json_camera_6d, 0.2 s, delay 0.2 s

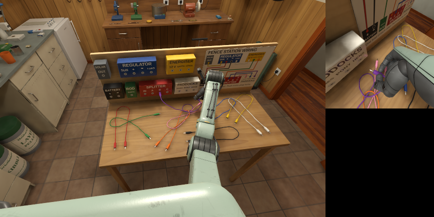R 224 -55 923, -48 48 74, 82 -6 57, 0, tips 23 41 128, 25 67 131, 8 53 81, -13 50 71. Base. Head 83 48. Camera 742, 0 -67 -74
{"arm": {"position": [0.224, -0.055, 0.923], "rotation": [-0.321, -0.876, 0.361, 0.818, -0.064, 0.571], "gripper": 0.000, "thumb": [0.023, 0.041, 0.128], "index": [0.025, 0.067, 0.131], "middle": [0.008, 0.053, 0.081], "ring": [-0.013, 0.050, 0.071]}, "base": [0.000, 0.000, 0.000], "head": [1.452, 0.839]}

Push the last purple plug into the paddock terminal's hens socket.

{"arm": {"position": [0.218, -0.059, 0.924], "rotation": [-0.125, -0.907, 0.401, 0.861, 0.102, 0.499], "gripper": 0.000, "thumb": [0.023, 0.043, 0.127], "index": [0.025, 0.064, 0.130], "middle": [0.008, 0.053, 0.080], "ring": [-0.013, 0.050, 0.071]}, "base": [0.000, 0.000, 0.000], "head": [1.451, 0.839]}
